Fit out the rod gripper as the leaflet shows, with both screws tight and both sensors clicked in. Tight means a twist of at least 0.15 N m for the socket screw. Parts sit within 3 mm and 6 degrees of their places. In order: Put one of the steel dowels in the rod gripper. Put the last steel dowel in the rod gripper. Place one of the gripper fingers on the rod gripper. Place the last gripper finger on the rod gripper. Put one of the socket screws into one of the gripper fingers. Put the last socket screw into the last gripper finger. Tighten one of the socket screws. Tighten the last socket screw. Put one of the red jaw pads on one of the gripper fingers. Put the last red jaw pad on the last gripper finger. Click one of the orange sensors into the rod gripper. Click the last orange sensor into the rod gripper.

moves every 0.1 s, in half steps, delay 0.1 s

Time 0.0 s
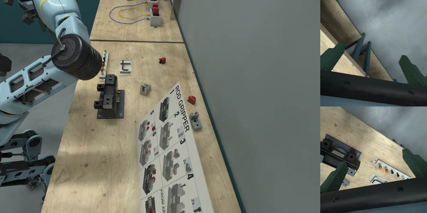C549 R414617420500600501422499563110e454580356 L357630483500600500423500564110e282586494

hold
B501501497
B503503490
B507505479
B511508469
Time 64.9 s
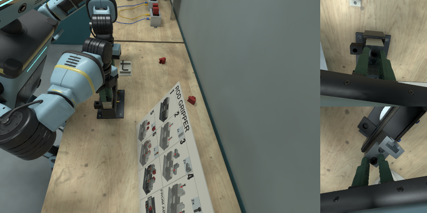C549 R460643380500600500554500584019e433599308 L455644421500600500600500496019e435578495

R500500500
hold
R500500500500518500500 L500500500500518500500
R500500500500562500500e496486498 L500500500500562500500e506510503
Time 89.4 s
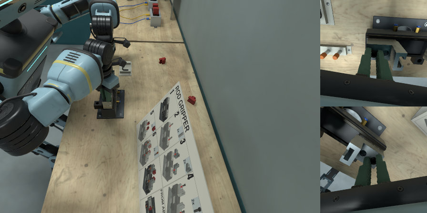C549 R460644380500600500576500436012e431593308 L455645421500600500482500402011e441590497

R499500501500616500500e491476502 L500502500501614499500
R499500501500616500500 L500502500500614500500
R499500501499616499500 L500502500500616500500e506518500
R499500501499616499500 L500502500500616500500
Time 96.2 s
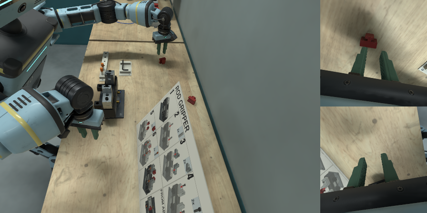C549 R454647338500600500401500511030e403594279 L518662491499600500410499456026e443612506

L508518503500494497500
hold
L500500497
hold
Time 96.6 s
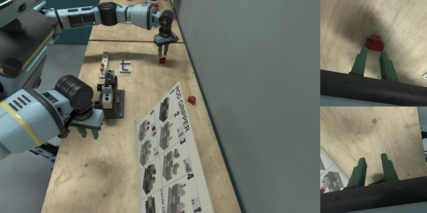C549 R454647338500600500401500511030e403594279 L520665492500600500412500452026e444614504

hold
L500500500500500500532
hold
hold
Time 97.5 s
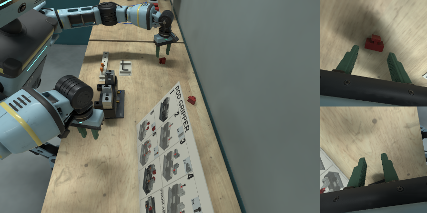C549 R454647338500600500401500511030e403594279 L520665492500600500412500452058e443614504

L505544490500504500500
L503544494
L500532500
L499516501
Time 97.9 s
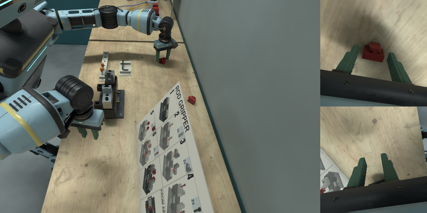C549 R454647338500600500401500511030e403594279 L520673490500600500411500454058e444618503

hold
hold
L500500500500500500460
L500500500500500500460
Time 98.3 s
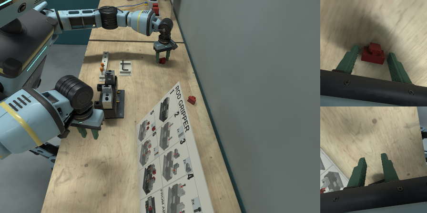C549 R454647338500600500401500511030e403594279 L520675491500600500411500454056e444619503

L500500500500500500460
L500500500500500500490
L500498500500500500490
L500482500500502500490
L499458496
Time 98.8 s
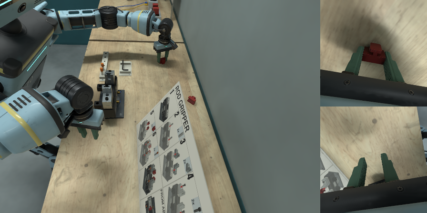C549 R454647338500600500401500511030e403594279 L520675491500600500411500454039e444619503

L487434477500504500500
L471420456500508500500
L457422434500510500500
L448432418501510501500
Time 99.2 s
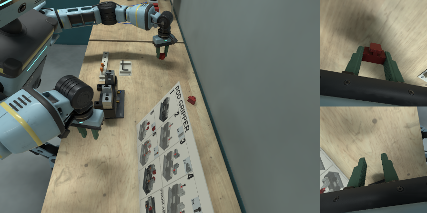C549 R454647338500600500401500511030e403594279 L517662486501600500410500457039e443613506

L441444408501510501500
Re501500501 L438450405499510501500e497472500
L437458403499510501500e499476493
L436462399499510501500e505474479
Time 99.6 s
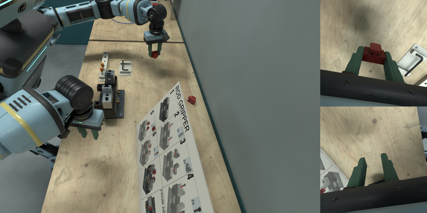C549 R454647338500600500401500511030e403594279 L505649467501600501407501464039e441607508

L436466396499512501500e509476471
L436468399499512501500e510482467
L437468400500510500500
L436474402501508501500
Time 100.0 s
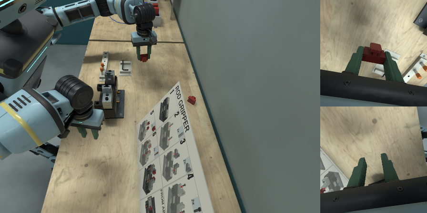C549 R454647338500600500401500511030e403594279 L491641445501600500404500472039e442602503

L440474403499510501500
L440476406499510501500
L442476409500508500500
L442478412500508500500
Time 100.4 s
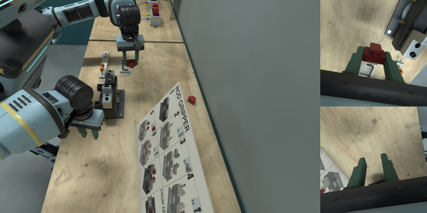C549 R454647338500600500401500511030e403594279 L478636424500600500402500478039e445598492

L445482415500510500500
L448484418499510501500
L450486421499508501500
L453492427500508500500
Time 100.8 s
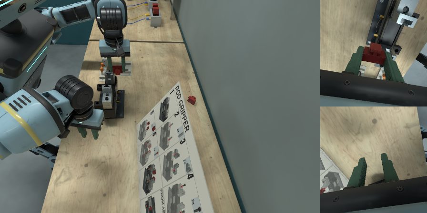C549 R454647338500600500401500511030e403594279 L466631406500600500401500485039e446594478

L465504446500506500500
L479518468e500502476
L492518485e500504494
Le500502500
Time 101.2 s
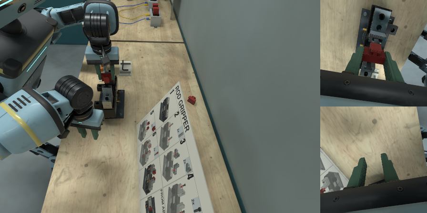C549 R454647337500600500401500511030e403594279 L458632394500600501401500489039e445593468

L500502500500502500500
hold
hold
L500504500
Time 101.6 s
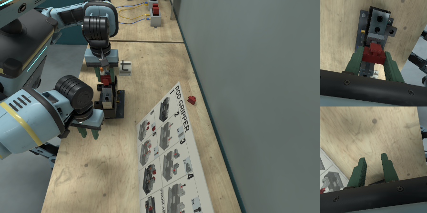C549 R454647338500600500401500511030e403594279 L458633393500600500401500490039e445594468

L500510497
L500512497501502501500
L500510500
L500506503
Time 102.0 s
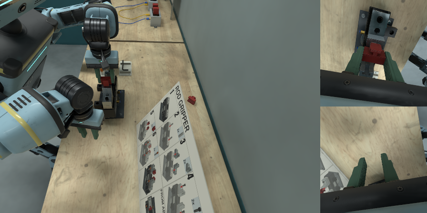C549 R454647338500600500401500511030e403594279 L458635393499600501400499490039e446594467

L500502506
L500502506
L500502506
L500506503501500499500
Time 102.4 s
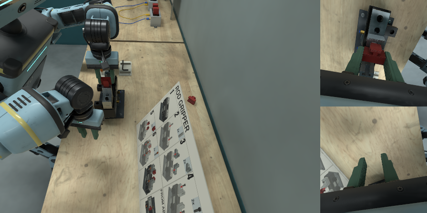C549 R454647337500600500401500511030e403594279 L458636394499600500400499491039e446595468

L500508503
L501506501
L501504501
hold
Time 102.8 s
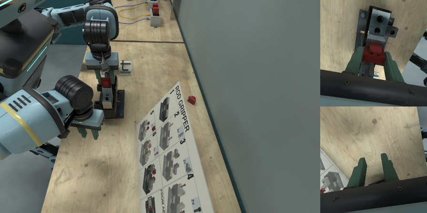C549 R454647337500600500401500511030e403594279 L458637394500600500400500491039e446595469

hold
L499514501
L500528500
L500530500
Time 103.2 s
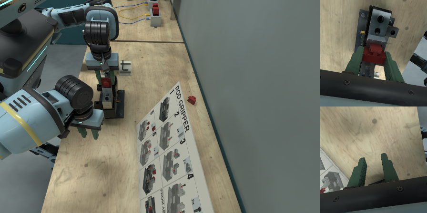C549 R454647338500600500401500511030e403594279 L458638394500600501400500491039e446596469

L500526500
L500514500
hold
L500502500
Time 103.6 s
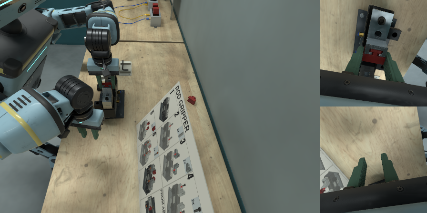C549 R454647338500600500401500511030e403594279 L458643394500600501400500491039e447599469

hold
L500502500500500500519
hold
hold
hold
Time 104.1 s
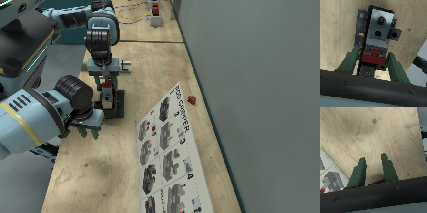C549 R454647338500600500401500511030e403594279 L458643394500600501400500491058e447599469

L500496500
L500478500
L503456503500502500500
L516440521500510500500e491466511
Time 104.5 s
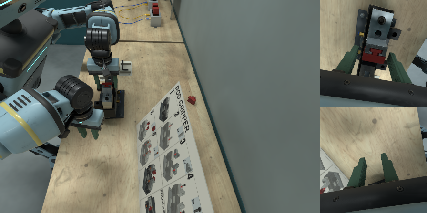C549 R454647338500600500401500511030e403594279 L458641394500600501400500491058e447598469

L533434543500520500500e486452529
L556444571500528500500e488462549
L573462590500532500500e490476560
L583480601500532500500e491488565
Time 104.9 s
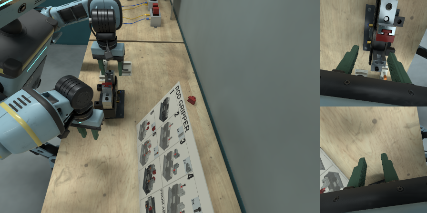C549 R454647337500600500401500511030e403594279 L465629402500600501400500504058e444590475

L584488602500530500500e491498562
L581496602500530500500
L580504600500530500500
L577514595500530500500
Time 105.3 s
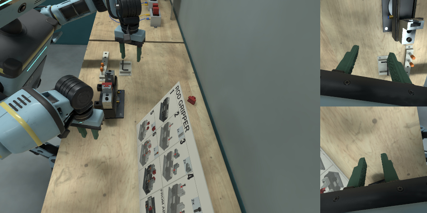C549 R454647338500600500401500511030e403594279 L483625424500600500404500527058e443589487

L572524589500530500500
L565536581501530499500
L559550571501528499500
L548562559501526499500
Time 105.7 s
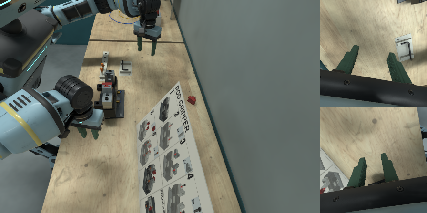C549 R454647338500600500401500511030e403594279 L498630444499600500412500548058e443595494

L539572546499524499500
L528576534499520499500
L519578521501516499500
L509568510501512499500
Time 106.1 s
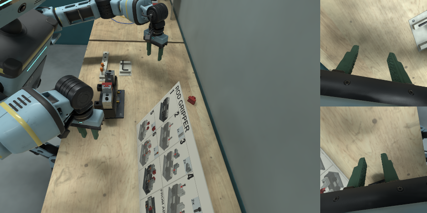C549 R454647338500600500401500511030e403594279 L507645454500600499422500562058e444603498

L504554504500510500500
L501530501
hold
hold
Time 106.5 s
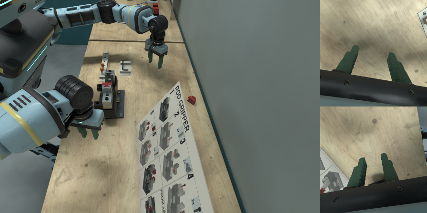C549 R454647338500600500401500511030e403594279 L508657456500600500427500568058e445609499

hold
B501498500
L500500500 B505494500
B511489500
B516483500
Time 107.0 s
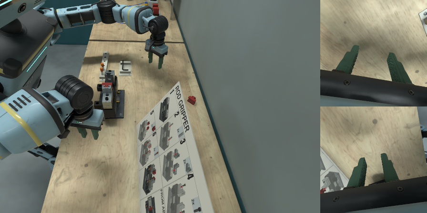C549 R454647337500600500401500511030e403594278 L509657455500600500427500568058e445609498

R504502496 B521478500
B525473500
B529469500
B531467500
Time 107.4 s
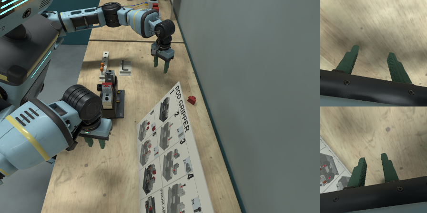C549 R463647327500600500401500511030e412594268 L517657446500600500427500568058e454609489

B532465500
B533464499
B533464499
B532466500
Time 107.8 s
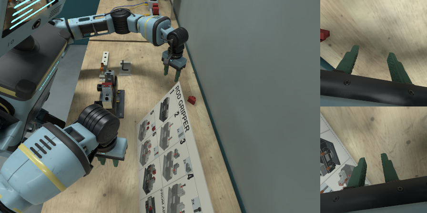C549 R476647312500600500401500511030e425594253 L531657430500600500427500568058e467609473

B530469500
B527472500
B522475500
B518480500
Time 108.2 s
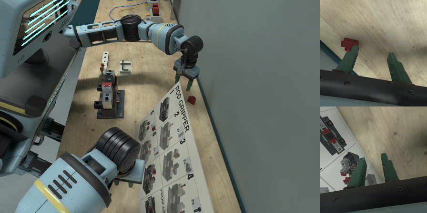C549 R489647297500600500401500511030e437594239 L543657415500600500427500568058e480609459

B513486500
B508492500
hold
hold
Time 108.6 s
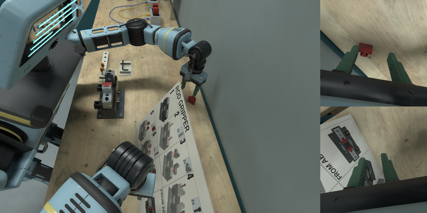C549 R495647290500600500401500511030e443594232 L549657408500600500427500568058e486609452

hold
hold
hold
L514500504
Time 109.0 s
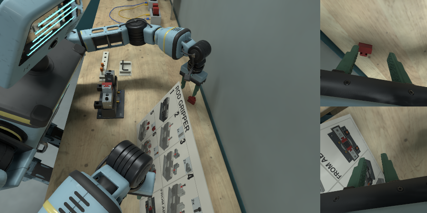C549 R494647290500600500401500511030e443594232 L549657409500600500427500568058e486609452

L525502510
L535518512
L536536510
L525540507
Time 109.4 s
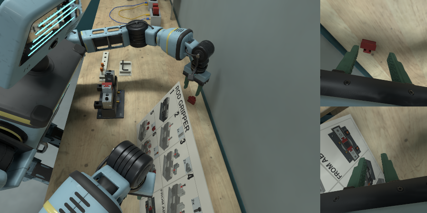C549 R495647290500600500401500511030e443594232 L554658410500600500427500568058e487610448

L508532503
L501516501
hold
hold
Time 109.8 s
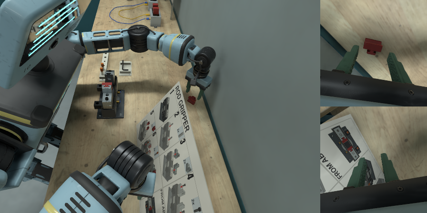C549 R495647290500600500401500511030e443594232 L557665411500600500427500568058e488613446

L499522496
L499544493
L499548496
L500536497
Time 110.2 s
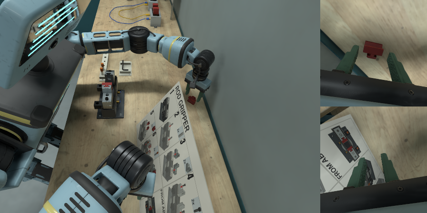C549 R495647290500600500401500511030e443594232 L557670410500600500427500568058e488615445

L500522500
hold
hold
hold
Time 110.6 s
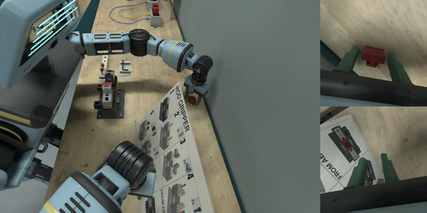C549 R495647290500600500401500511030e443594232 L557675410500600500427500568058e488618445

L500500500500500500460
L500500500500500500460
L500500500500500500460
L500500500500500500460
hold
